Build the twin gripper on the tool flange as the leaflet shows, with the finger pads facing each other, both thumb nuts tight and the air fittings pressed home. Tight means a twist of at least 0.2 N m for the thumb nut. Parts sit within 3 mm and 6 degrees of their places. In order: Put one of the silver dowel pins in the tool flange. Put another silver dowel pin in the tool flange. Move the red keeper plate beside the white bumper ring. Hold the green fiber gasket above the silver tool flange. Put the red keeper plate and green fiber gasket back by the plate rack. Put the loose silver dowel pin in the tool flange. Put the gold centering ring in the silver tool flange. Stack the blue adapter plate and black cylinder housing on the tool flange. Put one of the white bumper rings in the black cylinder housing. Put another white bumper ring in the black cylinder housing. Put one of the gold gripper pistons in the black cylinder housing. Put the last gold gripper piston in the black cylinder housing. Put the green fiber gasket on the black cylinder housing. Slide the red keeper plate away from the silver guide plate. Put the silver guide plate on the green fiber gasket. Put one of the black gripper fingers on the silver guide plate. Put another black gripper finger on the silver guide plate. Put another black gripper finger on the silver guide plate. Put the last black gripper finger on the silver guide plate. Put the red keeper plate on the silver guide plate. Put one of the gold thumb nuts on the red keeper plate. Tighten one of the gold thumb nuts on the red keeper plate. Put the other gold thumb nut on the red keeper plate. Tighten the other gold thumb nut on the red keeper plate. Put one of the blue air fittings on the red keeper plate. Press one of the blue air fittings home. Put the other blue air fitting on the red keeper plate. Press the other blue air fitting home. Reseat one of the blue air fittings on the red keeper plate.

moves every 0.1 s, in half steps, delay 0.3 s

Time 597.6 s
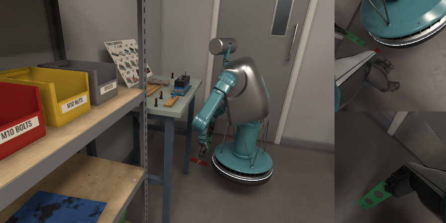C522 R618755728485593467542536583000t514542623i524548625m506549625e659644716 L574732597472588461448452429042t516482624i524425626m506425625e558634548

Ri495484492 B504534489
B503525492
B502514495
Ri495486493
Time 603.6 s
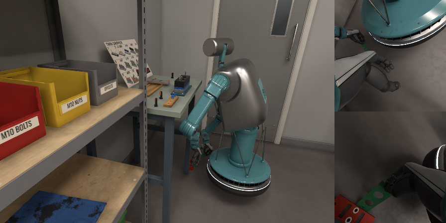C522 R596767664464593501593536498000t515542623i523548625m506549625e621650656 L559732579469588463444452433042t516482624i524425626m506425625e538634529

R503500505502496499500
R515500526502484499500
R519494549500476500500
R516488566499470498500e549508514
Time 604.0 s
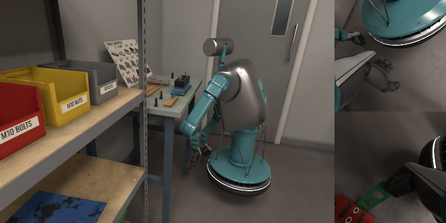C522 R594767663464593503593536494000t515542623i523548625m506549625e616649655 L559732579469588463444452433042t516482624i524425626m506425625e538634529

R510476577500468500500e560508529
R503468576500468500500e562506537
R499476545498480501500
R500492513
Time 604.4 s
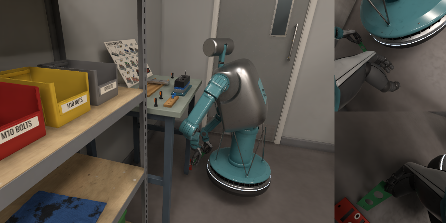C522 R597765674465593497593536511000t515542623i523548625m506549625e623650656 L559732579470588463444452433042t516482624i524425626m506425625e538634529

hold
hold
hold
hold
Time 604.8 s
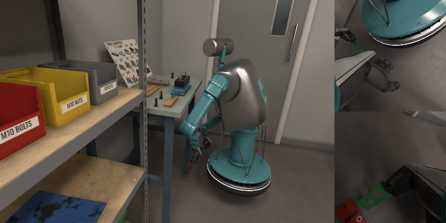C522 R598761682465593492591536521000t515542623i523548625m506549625e631651661 L559732579469588463444452433042t516482624i524425626m506425625e538634529

R501502502
hold
R499500503
hold
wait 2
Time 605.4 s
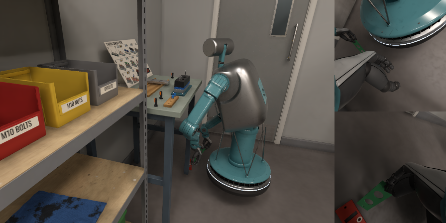C522 R598762682465593492591536521000t515542623i523548625m506549625e631651661 L559732579469588463444452433042t516482624i524425626m506425625e538634529

B501497503
B503488512
B506476524
B509465536
B512455545
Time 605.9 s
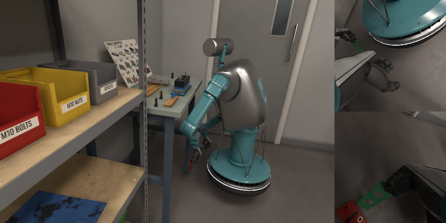C522 R597761683465593492591536522000t515542623i523548625m506549625e631651662 L559732579470588463444452432042t516482624i524425626m506425625e539634529

B514448553
B516443558
B517441561
B517442561
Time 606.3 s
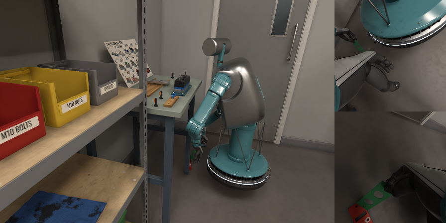C522 R587762696466593487587536534000t515542623i523548625m506549624e624651680 L565732588475588459454452425042t516482624i524425626m506425625e552634535

B516445557
B515451551
B512458544
B509468534
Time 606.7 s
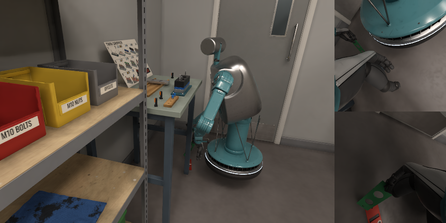C522 R572762710469593481579536550000t515542623i523548625m506549624e611651701 L570732599484588455469452418042t516482624i524425626m506425625e567634545

B505479522
B502491510
hold
hold
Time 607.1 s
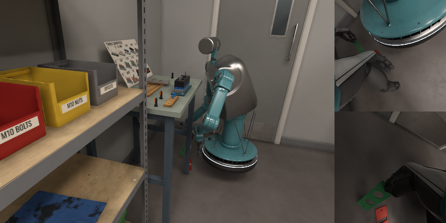C522 R562762716472593478573536558000t515542623i523548625m506549624e602651710 L572732606488588453478452415042t516482624i524425626m506425625e574634551

hold
hold
R501498502500494500500
R504496503500488500500
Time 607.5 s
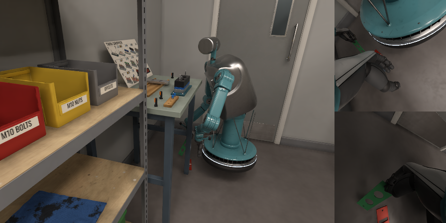C522 R561762716472593477573536559000t515542623i523548625m506549624e601651712 L572732606489588453479452415042t516482624i524425626m506425625e575634552

R504496505500482500500
R504496505500476500500
R507494505500474500500
R507494505500472500500
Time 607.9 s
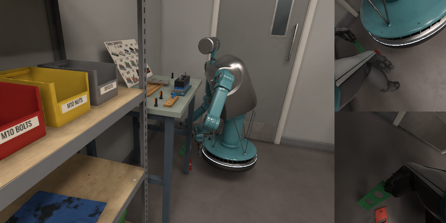C522 R562761716473593476569536563000t515542623i523548625m506549624e602651712 L572732606489588453479452415042t516482624i524425626m506425625e575634552

R507496505500472500500
R506498508501474502500
R505500506501474502500
R507502505500474500500
